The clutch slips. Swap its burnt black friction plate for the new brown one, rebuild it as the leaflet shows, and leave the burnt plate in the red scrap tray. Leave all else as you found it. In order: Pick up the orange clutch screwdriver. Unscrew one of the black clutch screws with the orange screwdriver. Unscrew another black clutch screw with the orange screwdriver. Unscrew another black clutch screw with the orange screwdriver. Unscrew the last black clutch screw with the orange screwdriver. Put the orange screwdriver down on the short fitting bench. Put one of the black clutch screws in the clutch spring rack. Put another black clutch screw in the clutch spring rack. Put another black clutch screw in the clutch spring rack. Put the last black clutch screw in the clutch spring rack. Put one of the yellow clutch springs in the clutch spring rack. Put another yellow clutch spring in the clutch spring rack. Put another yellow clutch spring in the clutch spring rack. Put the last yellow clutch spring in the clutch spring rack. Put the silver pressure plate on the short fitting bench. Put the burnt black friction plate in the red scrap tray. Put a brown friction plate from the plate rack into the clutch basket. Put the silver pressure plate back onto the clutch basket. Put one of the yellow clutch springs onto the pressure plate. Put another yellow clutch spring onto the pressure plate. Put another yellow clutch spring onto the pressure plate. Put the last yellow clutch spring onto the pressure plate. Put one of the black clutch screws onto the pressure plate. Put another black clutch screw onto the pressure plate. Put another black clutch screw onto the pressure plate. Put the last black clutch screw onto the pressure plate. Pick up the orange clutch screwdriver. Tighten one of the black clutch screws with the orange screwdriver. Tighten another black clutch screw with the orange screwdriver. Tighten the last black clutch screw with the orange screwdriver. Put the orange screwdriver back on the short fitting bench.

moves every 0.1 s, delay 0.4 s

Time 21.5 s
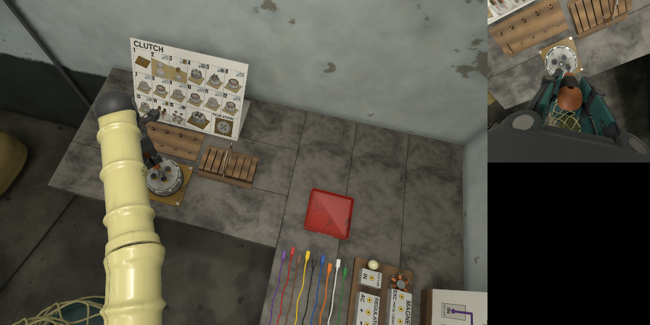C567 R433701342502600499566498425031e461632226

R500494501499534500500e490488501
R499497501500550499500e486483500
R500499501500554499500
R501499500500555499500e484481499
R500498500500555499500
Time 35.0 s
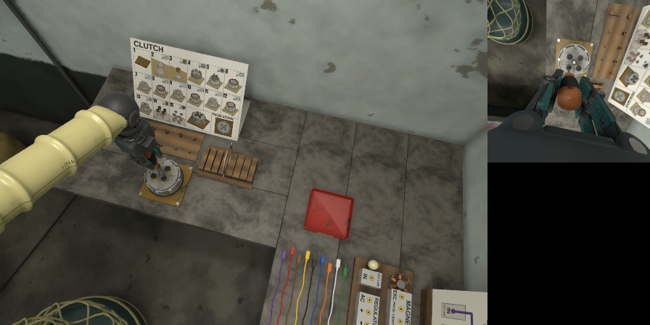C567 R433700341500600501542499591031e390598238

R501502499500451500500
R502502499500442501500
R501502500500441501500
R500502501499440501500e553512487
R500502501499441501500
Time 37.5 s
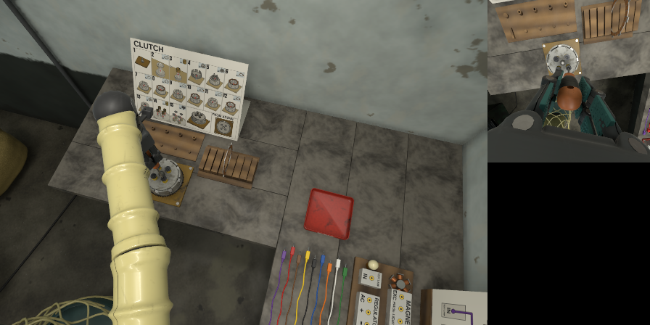C567 R433700342502600500582498443031e463635226

R499497501500552499500e487483500
R500499501500555500500
R501499500500555500500
R500499500500555499500e482481499
R500499500500556499500
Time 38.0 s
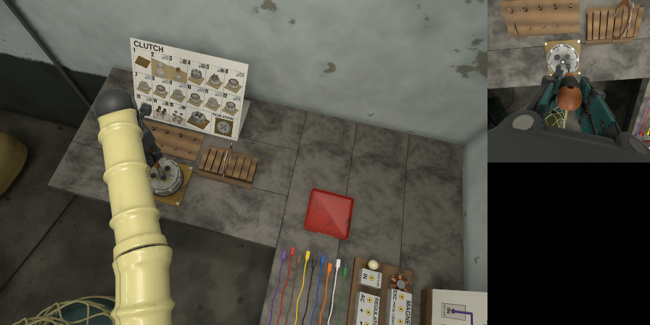C567 R433699342501600500575499434031e464635226

R500499501500557500500
R500498500500557500500e477478499
R500499499500558499500
R500500500500558499500e473478500
R499499500500558499500
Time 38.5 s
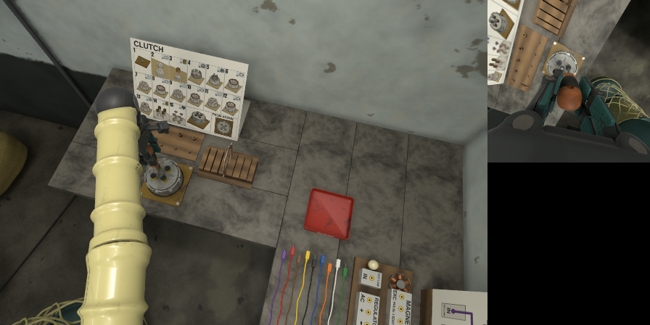C567 R433699342501600498480499402031e454625226

R499498499500558500500
R499498499500558500500e467480502
R500499499500558499500
R500500499500558499500
R499499500500558499500e461483507
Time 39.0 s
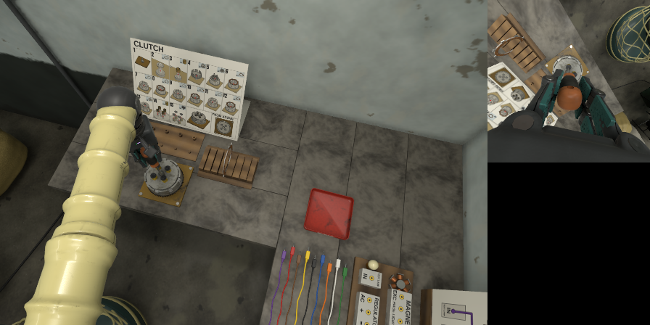C567 R433699342499600499404499472031e440613226

R499499500500559500500
R499500500500558500500
R499500500500557499500
R498499499500558499500
R499499500500558499500e454496514
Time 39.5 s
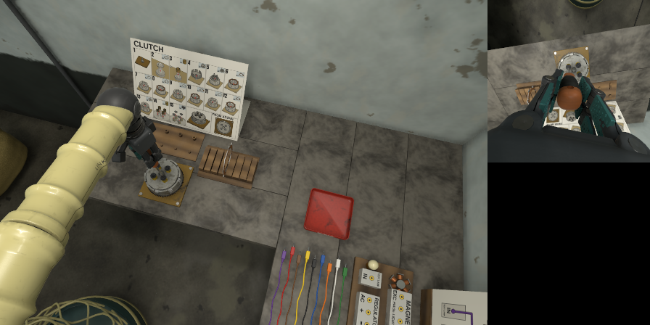C567 R433699342499600500431499573031e420603229

R500501499500547500500
R501506499500523500500
R501507498
R500505499
R500502500500500500500
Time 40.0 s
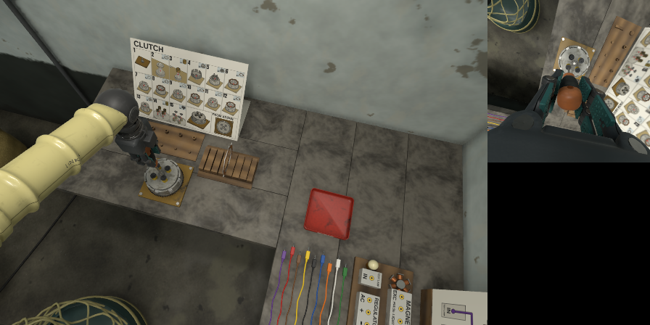C567 R433699342500600501531499595031e395598236

hold
hold
R501503499500475500500
R501503499500451500500
R502503499500442501500
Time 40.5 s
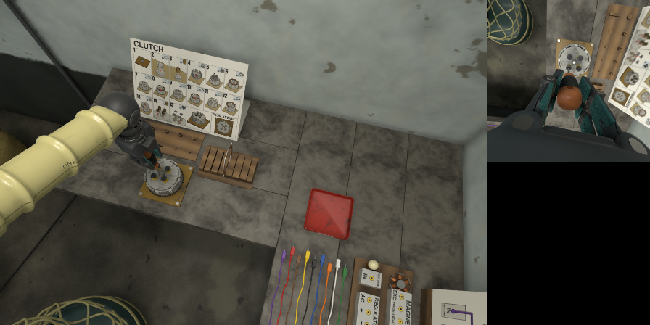C567 R433700341499600501543499590031e391598238

R501502501500441501500e553509486
R500502501500441501500
R501502500500441501500
R501502500500440501500
R500502500500441501500e547520492
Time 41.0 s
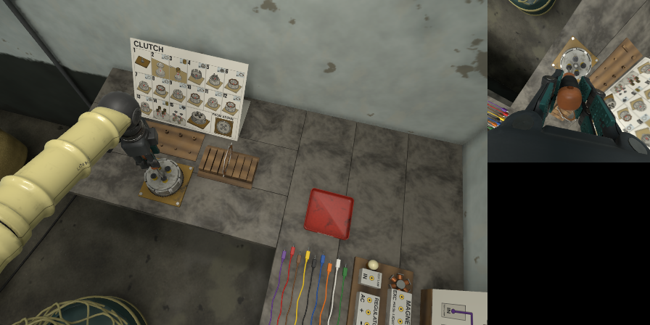C567 R433700341500600500477500597031e403598233

R500502501499441501500
R500502500499441501500
R500502500500441501500
R500502500500441501500e538525496
R500502500500441501500
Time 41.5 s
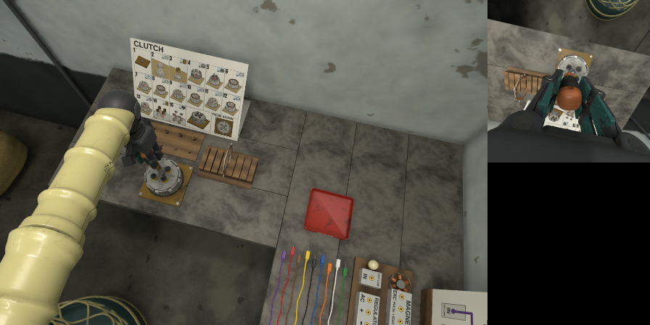C567 R433700341500600499406501535031e427606228

R500502500500440501500
R499502500500440501500e531525499
R499503500499441501500
R500503500499442501500
R500503499500444501500e524525499
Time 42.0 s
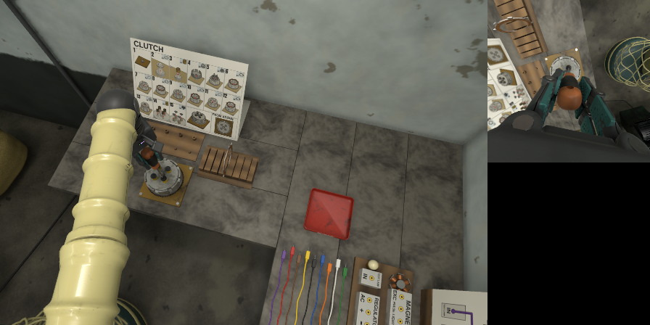C567 R433700342501600498425500434031e445617226

R500503499500444501500
R500503499499443501500
R500503499499443501500e519524502
R500502499499444501500
R501499500499460501500
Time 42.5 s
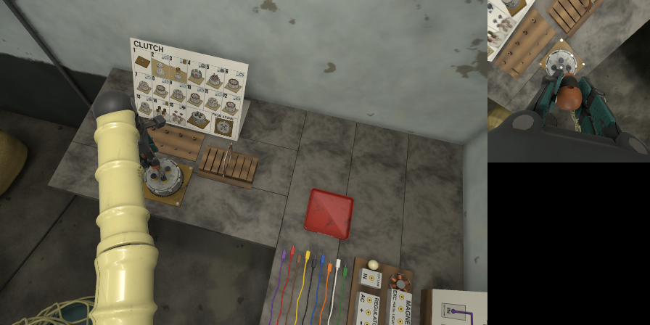C567 R433700342503600500523499403031e458628225

R500494500
R499493501499512500500
R499494502500538500500e490487502
R499498502500551499500e487484501
R500501501500554499500
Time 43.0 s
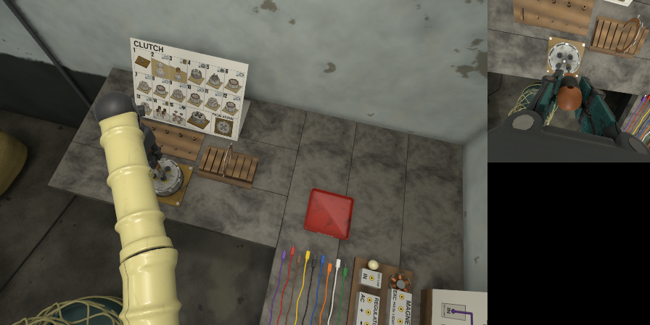C567 R433700341501600501593499464031e466638225

R501500501500555500500
R500498500500555500500e483480499
R500498500500556499500
R500499500500557499500
R499499500500557500500e478480499
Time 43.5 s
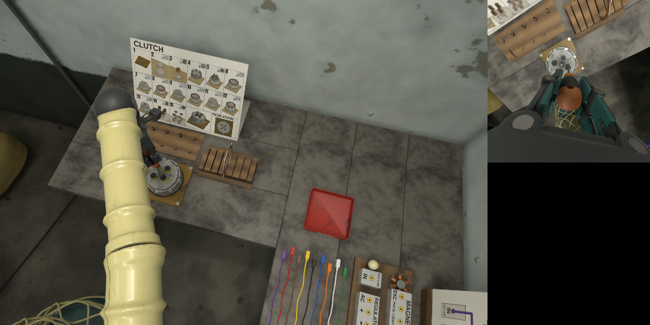C567 R433699342501600499542499409031e461631226

R500499500501558500500
R501499500500558499500
R500499499500558499500e471479501
R499498499500558499500
R500499499500558500500
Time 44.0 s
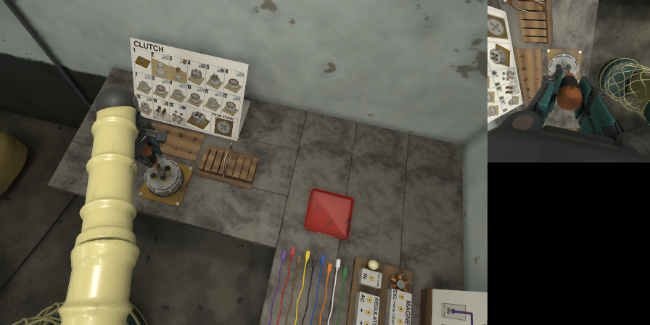C567 R433699342500600499441499420031e449620226

R499499499500558500500e465481504
R498499500500558500500
R499499500500557499500
R500499499500558499500
R499500499500558499500e458487509
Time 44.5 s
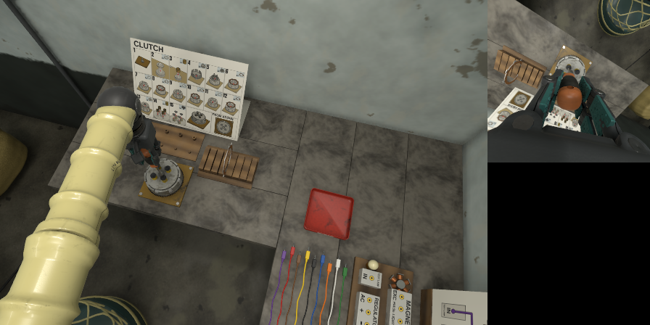C567 R433699342499600499401499516031e433609227

R499499500500557500500
R499500500500558500500
R499500500500558499500
R499501500500547499500
R500505499500524500500
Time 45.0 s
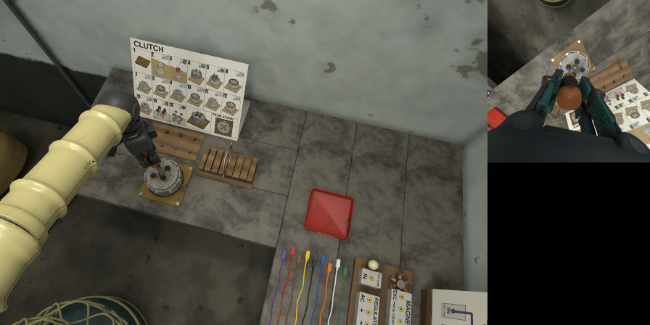C567 R433699342499600500468500595031e411600231

R502507498
hold
R500502500
hold
hold
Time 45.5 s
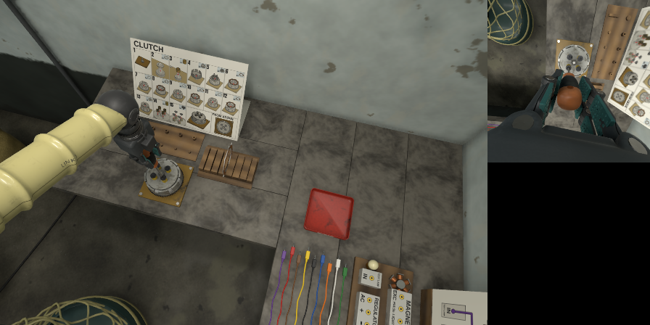C567 R433699342500600501542499591031e390598238

R501503500500475500500e525501492
R501503500500450500500
R502503500500440501500
R502503500500439501500
R501503501500439501500e553513487
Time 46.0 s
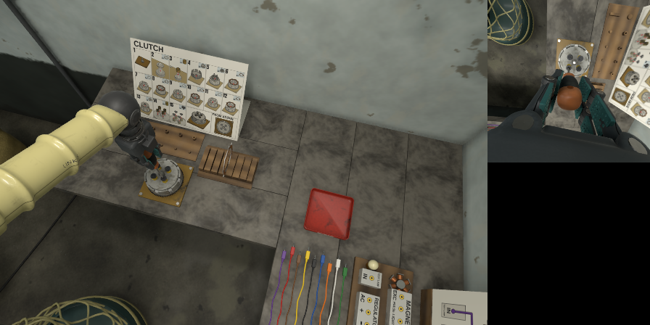C567 R433700341499600500539500592031e390598238

R500503501500440501500
R501502501500439501500
R500502501500439501500e547520491
R500502500500440501500
R500502500500444501500
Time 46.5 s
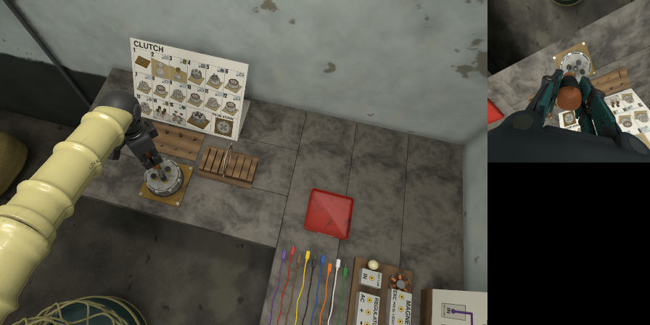C567 R434700342500600499436501577031e414601231

R500497500500463501500
R499493501500489501500
R496492505500519500500
R493494510500541499500e472487511
R491497513500550499500
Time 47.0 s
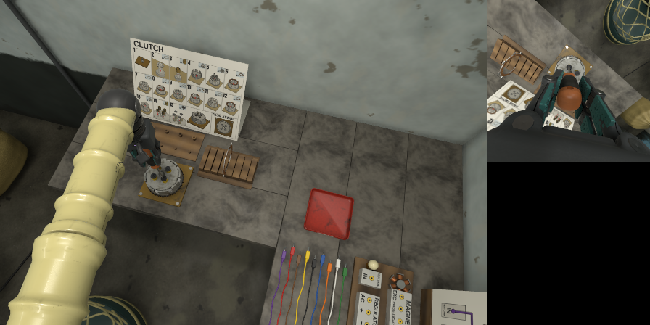C567 R434700342500600499400500490031e436610227

R491499513500552500500
R492499512501552500500
R492499512501552499500e459491516
R492500512500552499500
R492500512500552500500
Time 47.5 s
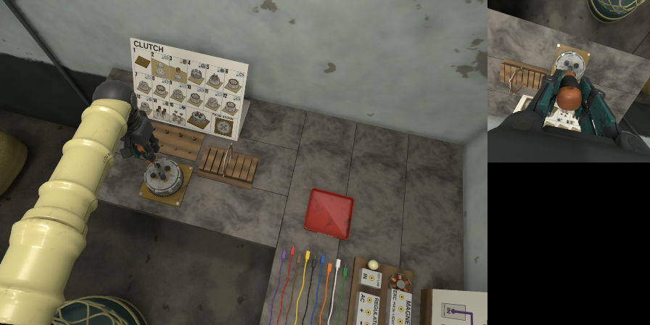C567 R431698346499600499408500538031e428607230

R495499508500552500500
R498499502500552499500e460496512
R499501500500551499500
R499505500500548500500
R499510501500531500500
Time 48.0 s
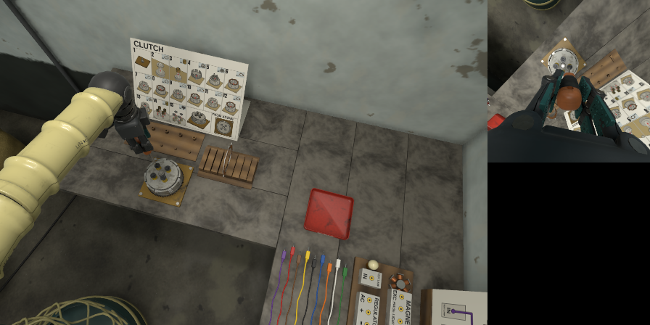C567 R427698353499600500480500598031e405603240

R498512501500511499500
hold
R500506499
hold
hold
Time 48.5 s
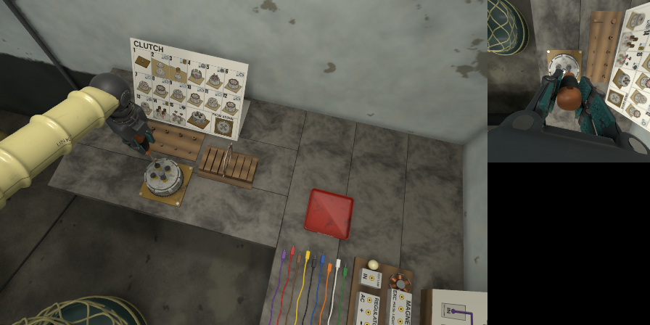C567 R426700353499600500552500585031e386602247

R500502501
R500498501498500499500
R501497500
R500498499
R500502499
R499506500
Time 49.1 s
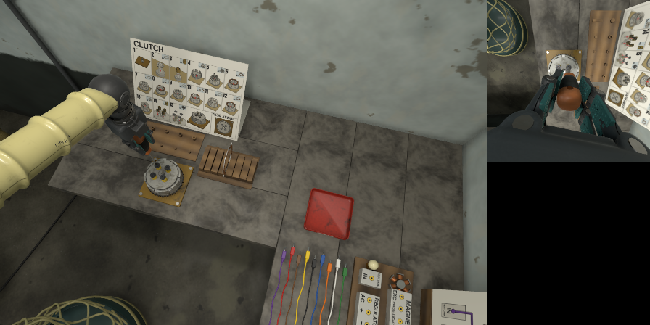C567 R426700353500600501553499585031e386602247

R499505501
R499502501
hold
hold
R500503500500475500500e522499494
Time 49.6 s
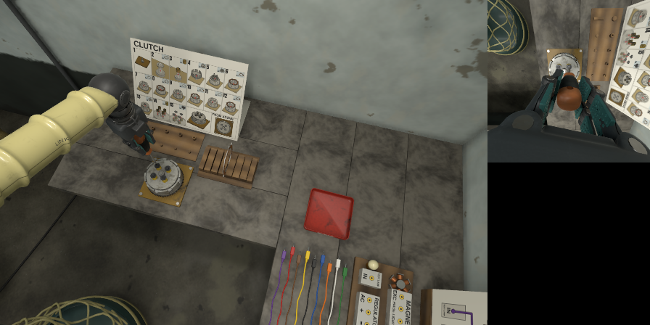C567 R426701353501600500554500584031e385603248

R501504500500450500500
R502504499500441501500
R502504500500439501500
R500504501500438500500e550508488
R500504501500439500500e551512489
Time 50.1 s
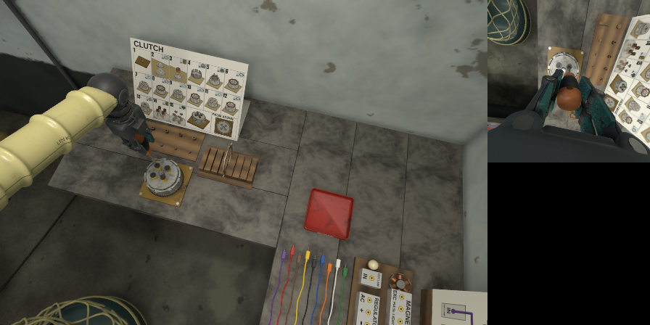C567 R426701353502600499531500595031e388603247

R501504501500439501500
R501504500500439502500
R500504500499439501500
R499505500499439501500e544521496
R500505501499440501500e543524497
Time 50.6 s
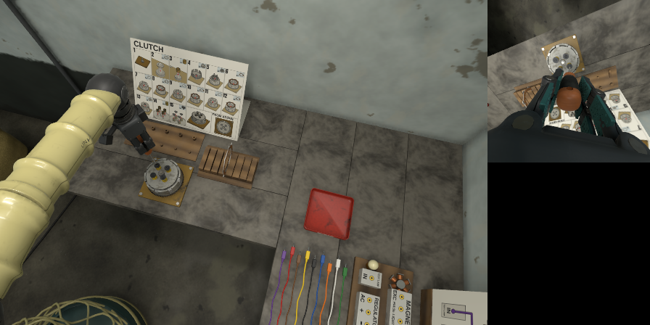C567 R426701354502600501429501570031e411605240

R501505500499440501500
R501505500499441501500
R500505500500441501500
R500505500499442501500e530526501
R500505500499442501500e529526502
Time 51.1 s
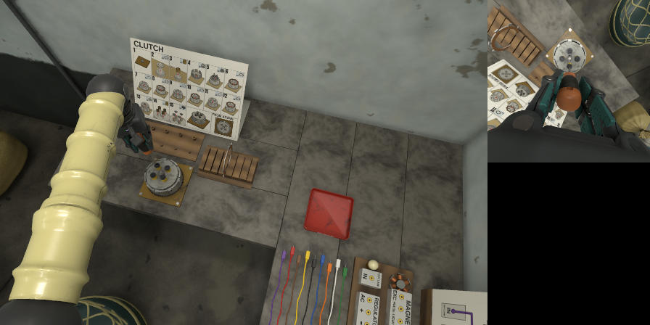C567 R426701354501600501403501477031e433614237

R500505500500443501500e526525503
R500505500500443501500e522524503
R500505500500443501500e520524504
R501505500499444501500e518523504
R501505500499445501500e516522504
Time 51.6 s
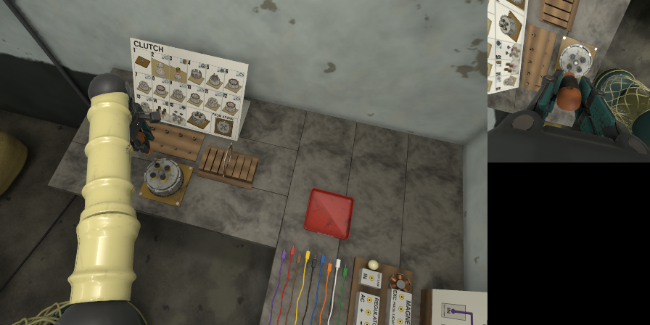C567 R426701354500600500486500401031e448626237

R501505500500445500500e515521504
R501503500500454500500
R501497500500475500500
R500493499500500500500
R499493500500528500500
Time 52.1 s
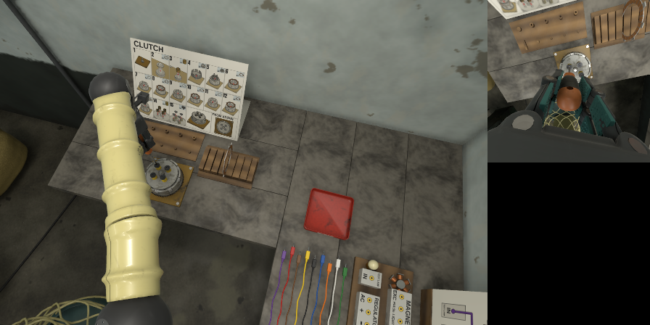C567 R426701354499600499578500437031e458637238

R499496500501547499500e490485497
R500499500500555499500
R501500500500555500500
R500498501500555500500e485481497
R499498500500555500500
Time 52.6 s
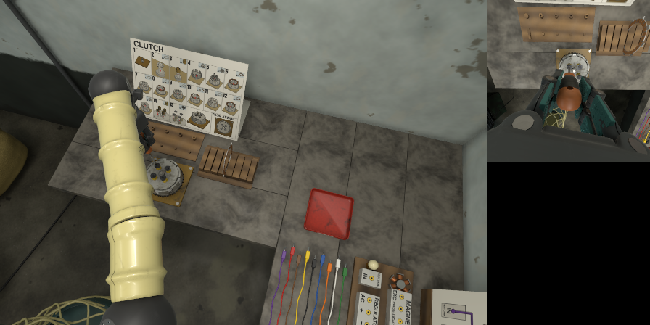C567 R426699354499600499585500448031e459638238

R500499500500555500500
R501499500500555500500e479480497
R501499499500556499500
R500499499500557499500e475479498
R500499499500559499500
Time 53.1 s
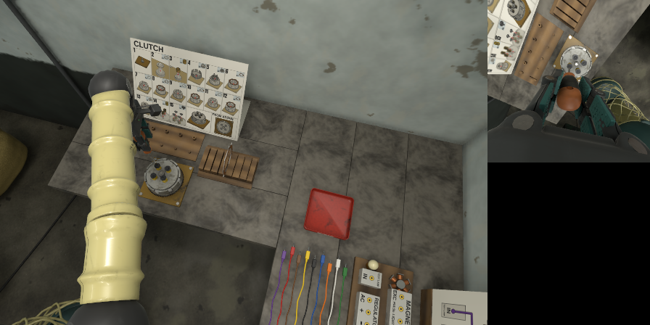C567 R427699354499600500489500401031e451628237

R500499499500558500500
R500499499500558500500e468479501
R499499498500557499500
R499500498500558499500
R499500499500558500500e462484506
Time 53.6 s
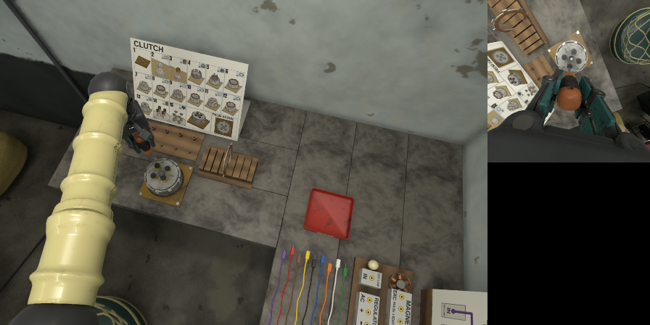C567 R427699353500600501412500452031e438617236

R499499499500558500500
R500500499500558500500e459489509
R499499500500558499500
R499499500500558499500
R499499500500557500500e458496513
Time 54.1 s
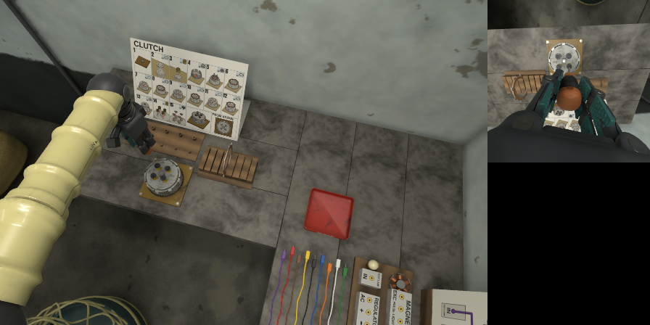C567 R427699353501600501424500565031e418606237

R499500500500554500500
R499504500500536500500
R498507501500513499500
R499506501
R500503500500500500500
